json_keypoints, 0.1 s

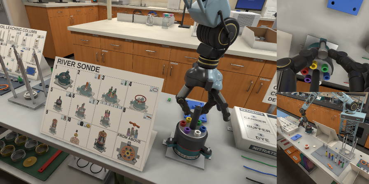R 496 -585 130, 0 0 -100, 5 -100 0, 19, tips 0 -22 175, 30 108 170, 0 20 178, -30 108 169. Base. Camera 3 -413 480, 86 6 -51, 11 -99 6
{"arm": {"points": [496.2, -584.7, 250.1, 495.2, -565.6, 130.1, 497.0, -604.1, 130.1], "thumb": [0.0, -22.1, 174.9], "index": [30.3, 108.1, 169.6], "middle": [0.0, 19.8, 177.6], "ring": [-30.3, 107.6, 169.1]}, "base": [0.0, 0.0, 0.000]}

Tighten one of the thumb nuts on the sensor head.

{"arm": {"points": [496.4, -584.9, 250.9, 500.0, -573.6, 130.9, 492.3, -596.4, 130.9], "thumb": [0.0, -10.8, 170.5], "index": [30.3, 100.4, 174.4], "middle": [0.0, -0.3, 170.3], "ring": [-30.3, 99.5, 173.7]}}
